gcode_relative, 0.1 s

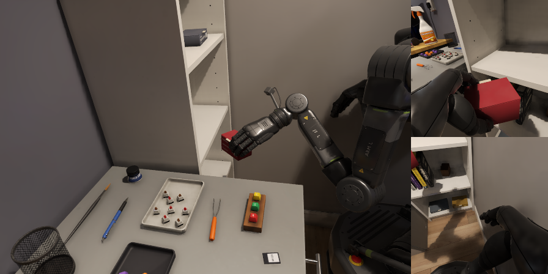R 303 43 315, -27 46 -85, 96 17 -21, 96, tips 15 -12 123, 21 106 124, 4 106 125, -13 107 122, -28 104 102. L 402 457 299, 44 36 -82, 19 -93 -31, 58, tips 15 -8 124, 21 -81 125, 4 -81 125, -13 -83 122, -28 -79 110. Camera -248 901 808, 77 -38 -51, -49 -87 -10

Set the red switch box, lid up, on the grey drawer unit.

T1 G91 G1 X0.3 Y-0.1 Z-0.1
T2 G91 G1 X-9.6 Y7.6 Z18.6 A-0.3 B0.0 C4.1 S43.3
